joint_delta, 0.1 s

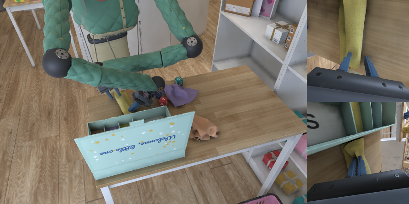R joints 79 16 -122 102 -101 105 102, 574 -94 30, -12 -72 -68, -11 -67 73, 4. L joints 64 7 -107 112 61 -99 103, 421 -135 30, 4 29 -96, -15 -95 -29, 39. Torso joints 836. Base. Camera 1492 -336 962, -67 28 -68, 42 91 -4

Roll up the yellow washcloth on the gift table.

R501500501500501500499515 L495499495493495503498495 B500500500
